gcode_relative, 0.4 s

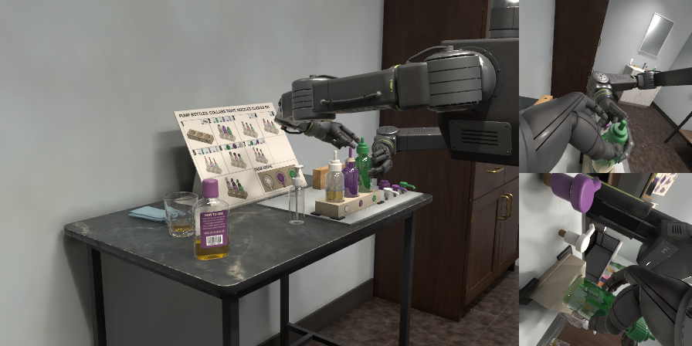R 437 -134 97, 32 89 -31, -94 34 0, 43, tips 12 9 105, 19 65 106, 6 65 106, -8 37 47, -18 36 42. L 465 -122 175, -83 -19 -53, -23 97 0, 28, tips 13 -12 105, 13 -67 106, 5 -36 63, -8 -34 56, -17 -33 50. Base. Camera -310 1153 397, 65 -73 -20, -75 -66 -1

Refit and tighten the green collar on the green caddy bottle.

T1 G91 G1 X0.0 Y0.0 Z0.0 A0.0 B0.0 C0.0 S28.9
T1 M100 (thumb) -0.3 1.1 -0.8
T1 M100 (index) 0.9 -0.1 -0.7
T1 M100 (middle) 0.3 -0.1 0.3
T1 M100 (ring) 0.1 -1.1 1.2
T1 M100 (little) 0.7 -1.0 1.0
T2 G91 G1 X0.0 Y0.0 Z0.0 A0.0 B0.0 C0.0 S27.9
